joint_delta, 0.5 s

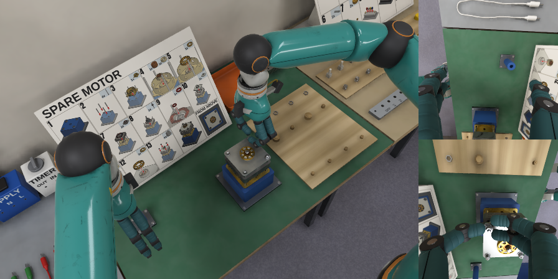R joints 121 54 -67 85 104 -99 -109, 546 -93 125, -5 9 -99, -98 16 6, 7, tips 0 -13 130, 12 11 131, -12 12 130. L joints 132 64 -82 74 -73 101 25, 596 225 172, 0 0 -100, 97 -25 0, 126, tips 0 76 146, 12 -74 147, -12 -74 147. Torso joints 356. Base. Camera 277 262 778, 44 -36 -82, -75 -65 -11

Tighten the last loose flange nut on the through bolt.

R496493509493494490322501t500500500i500500500m500500500 L499500500500500499500499t500500500i500500500m500500500 B500500500
